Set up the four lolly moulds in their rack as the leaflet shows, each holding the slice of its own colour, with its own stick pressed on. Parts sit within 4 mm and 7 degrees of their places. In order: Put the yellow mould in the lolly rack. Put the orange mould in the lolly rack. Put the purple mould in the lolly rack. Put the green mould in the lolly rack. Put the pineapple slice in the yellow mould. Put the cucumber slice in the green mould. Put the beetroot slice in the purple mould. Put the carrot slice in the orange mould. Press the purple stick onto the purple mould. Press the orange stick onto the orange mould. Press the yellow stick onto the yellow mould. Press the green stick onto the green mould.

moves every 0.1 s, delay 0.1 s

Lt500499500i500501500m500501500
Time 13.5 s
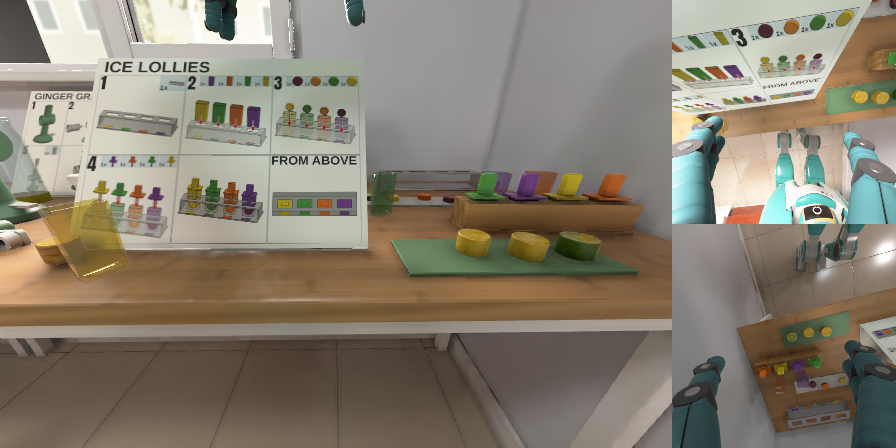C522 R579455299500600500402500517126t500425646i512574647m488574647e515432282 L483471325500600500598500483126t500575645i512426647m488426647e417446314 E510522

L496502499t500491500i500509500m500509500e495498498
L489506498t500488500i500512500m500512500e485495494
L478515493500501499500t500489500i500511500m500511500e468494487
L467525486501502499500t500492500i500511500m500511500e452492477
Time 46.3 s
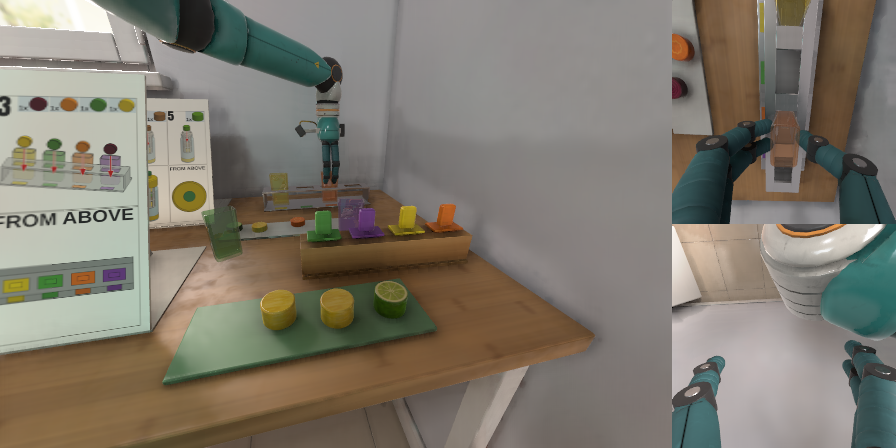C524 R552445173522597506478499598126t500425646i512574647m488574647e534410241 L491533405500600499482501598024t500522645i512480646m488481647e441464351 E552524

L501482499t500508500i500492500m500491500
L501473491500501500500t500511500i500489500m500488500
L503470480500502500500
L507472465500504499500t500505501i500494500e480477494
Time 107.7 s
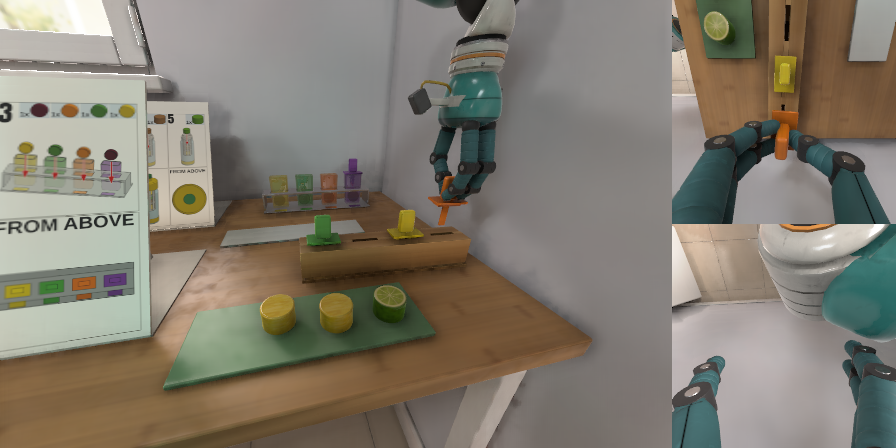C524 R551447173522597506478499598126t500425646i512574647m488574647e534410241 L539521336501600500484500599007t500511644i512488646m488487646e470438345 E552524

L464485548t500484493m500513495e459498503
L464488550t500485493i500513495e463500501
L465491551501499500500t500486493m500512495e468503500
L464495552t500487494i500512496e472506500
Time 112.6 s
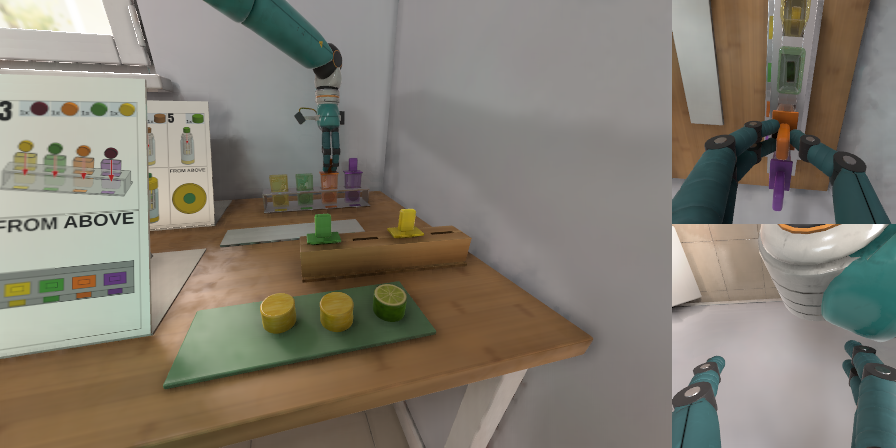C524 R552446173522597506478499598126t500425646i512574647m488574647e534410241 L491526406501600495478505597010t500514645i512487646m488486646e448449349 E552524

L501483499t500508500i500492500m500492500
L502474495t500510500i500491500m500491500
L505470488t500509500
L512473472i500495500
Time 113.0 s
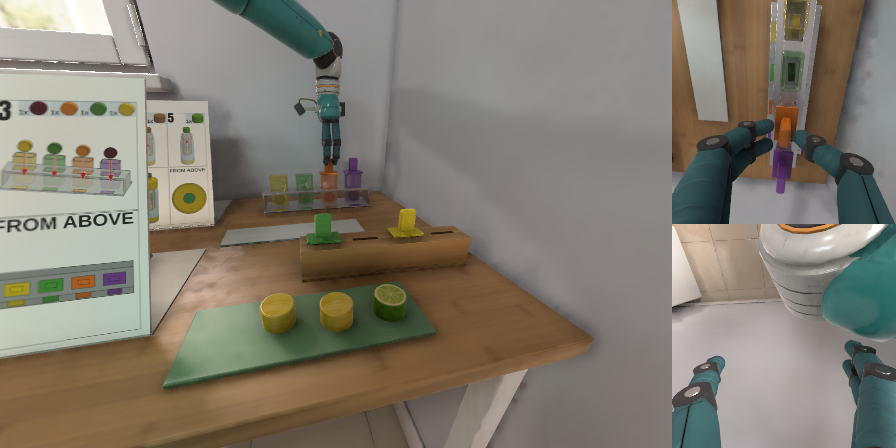C524 R552446173522597506478499598126t500425646i512574647m488574647e534410241 L491519405501600496478504597025t500521645i512480646m488479646e447447349 E552524

L519479457500501500500
L524484449i500499500
L525491447500502501500e492489495
L525500447500502501500
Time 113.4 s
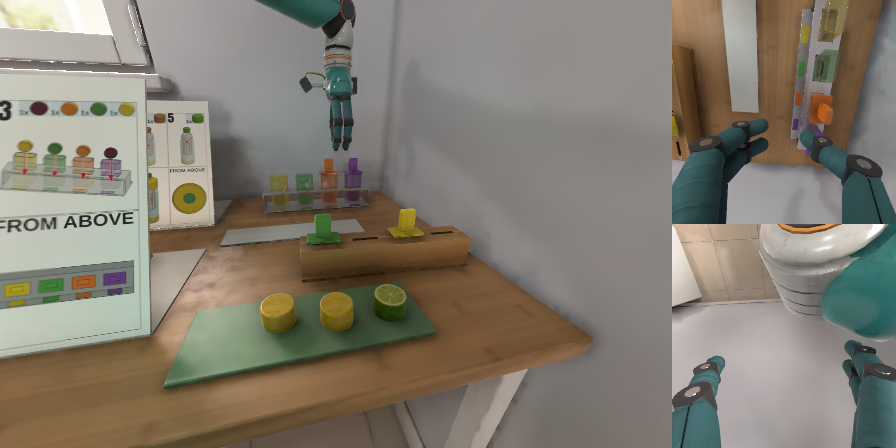C524 R552446173522597506478499598126t500425646i512574647m488574647e534410241 L499510389501600496479504598034t500526645i512475646m488475646e439441346 E552524

L523508448500501500500
L522511448501501500500
L523511446
L525512445501501500500e516495501
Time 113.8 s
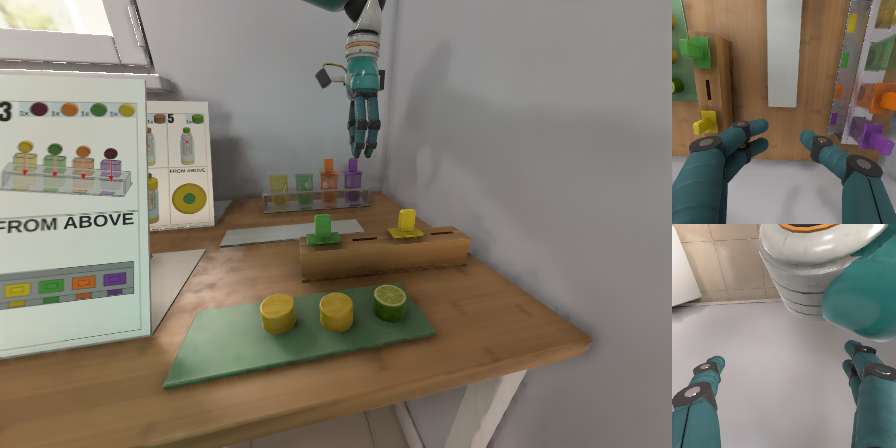C524 R552447173522597506478499598126t500425646i512574647m488574647e534410241 L508511369500600498481502598034t500526645i512475646m488475646e439439345 E552524

L524513447e521494501
L522513449500501499500e523495502
L519513455500501499500
L513514466
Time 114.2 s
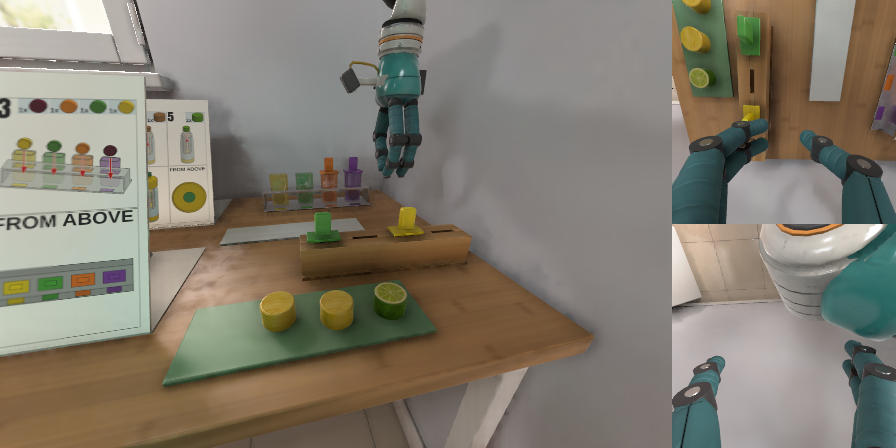C524 R551446173522597506478499598126t500425646i512574647m488574647e534410241 L519517344500600500482500598034t500526645i512475646m488475646e447437346 E552524

L507516477
L504511489
L501510496
L500506500500500500500
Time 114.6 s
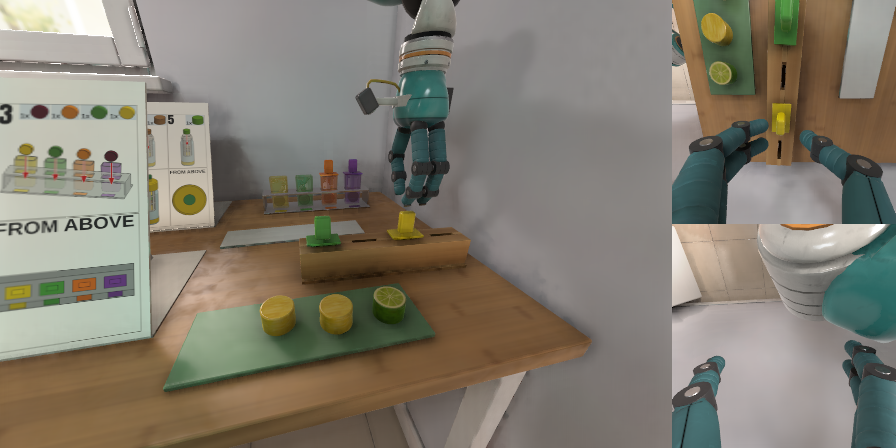C524 R551447173522597506478499598126t500425646i512574647m488574647e533411241 L523523333500600500483500599034t500526645i512475646m488475646e454438347 E552524

hold
L500500501
hold
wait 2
L501505499
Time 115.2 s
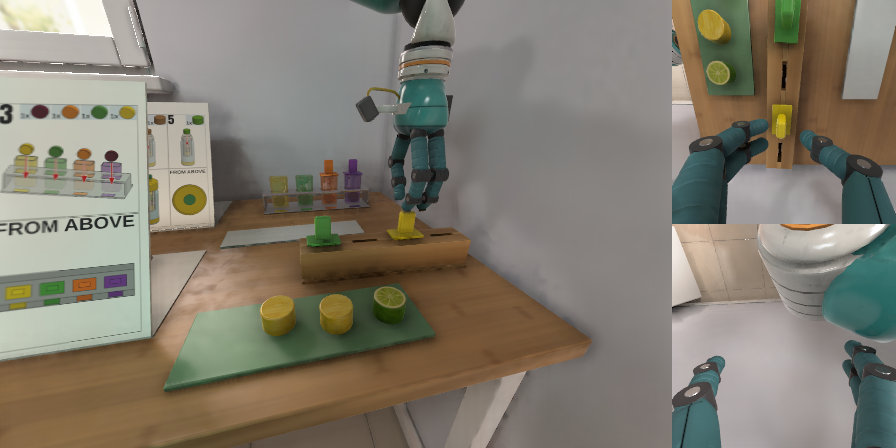C524 R551447173522597506478499598126t500425646i512574647m488574647e533411241 L523525333500600500483500599034t500526645i512475646m488475646e455439347 E552524

L503512498500501500500
L503520498
L501523498
L500519499e507504501
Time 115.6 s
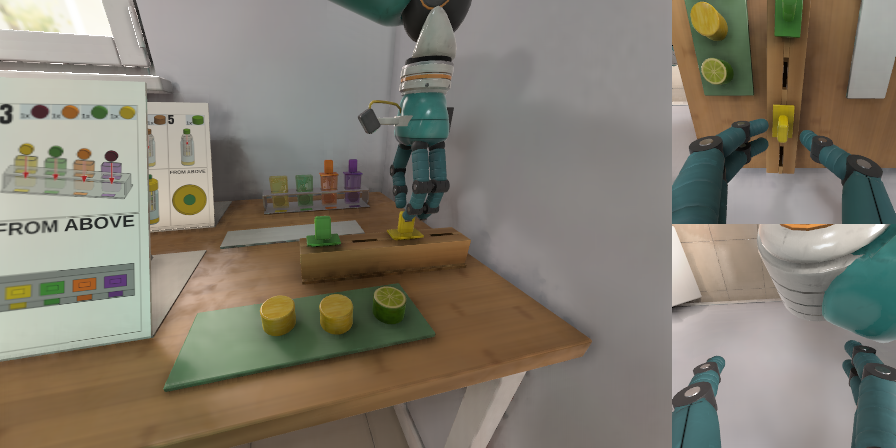C524 R551447173522597506478499598126t500425646i512574647m488574647e533411241 L524530332500600500484500599034t500526645i512475646m488475646e457441347 E552524

L500513500
hold
L500502500
hold
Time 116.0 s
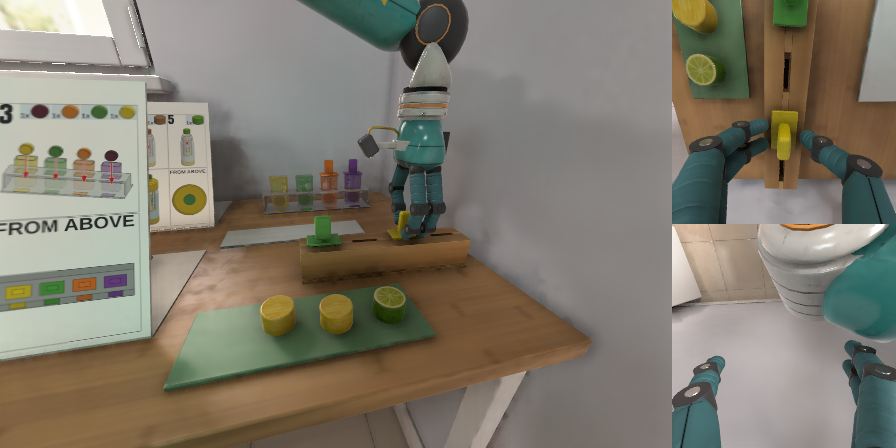C524 R551447173522597506478499598126t500425646i512574647m488574647e533411241 L524536332500600500484500599034t500526645i512475646m488475646e460442348 E552524

hold
Lt500492500i500508500m500507500
L500500500t500489500i500512500m500511500
Lt500489500i500512500m500511500
L501500500t500498500i500502500m500501500
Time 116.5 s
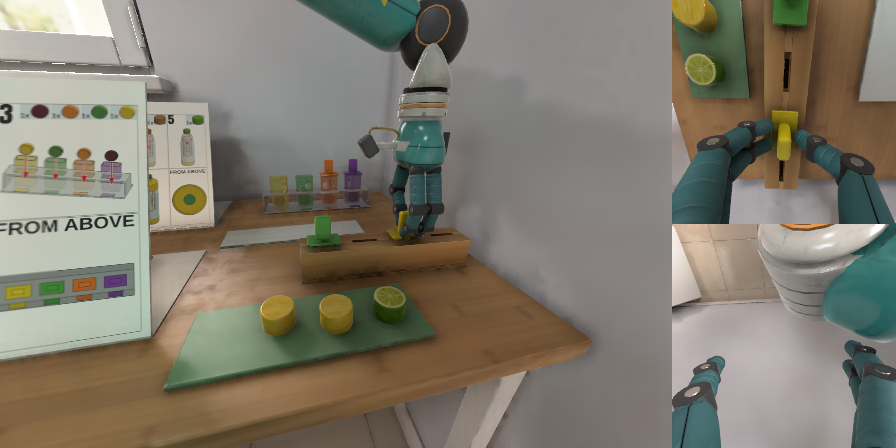C524 R551447173522597506478499598126t500425646i512574647m488574647e533411241 L524536332500600500484500599019t500518645i512483647m488482646e460442348 E552524

Lt500491497i500507498m500507498
L501498500t500482492i500514494m500513495
L501490500t500478489i500518492m500518493
L501481499i500516493
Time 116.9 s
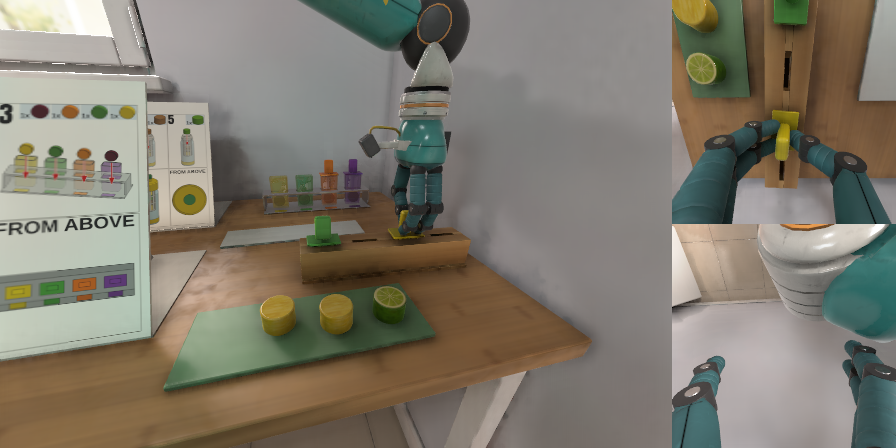C524 R551447173522597506478499598126t500425646i512574647m488574647e533411241 L524536332500600500484500599008t500512644i512488646m488487645e460442348 E552524

L501471499t500482491
L497466502
L483469514
L468476527
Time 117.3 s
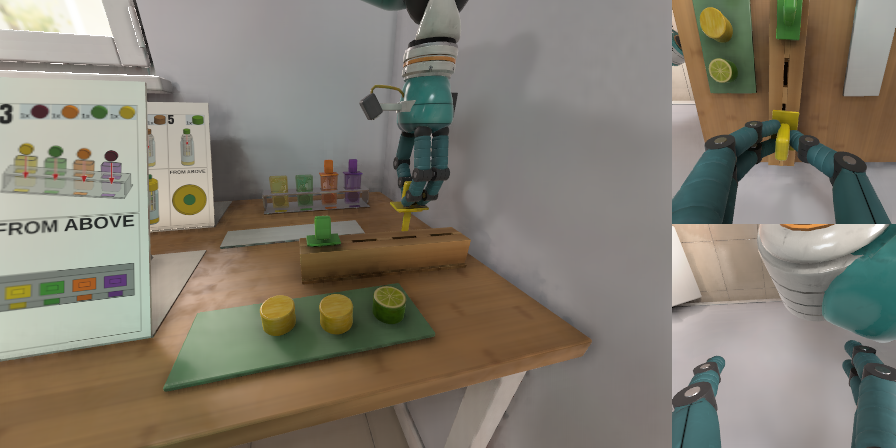C524 R551447173522597506478499598126t500425646i512574647m488574647e533411241 L524522333501600500484500599007t500511644i512488645m488488645e456438347 E552524

L460483536
L459488541
L457491542499499501500
L456493541
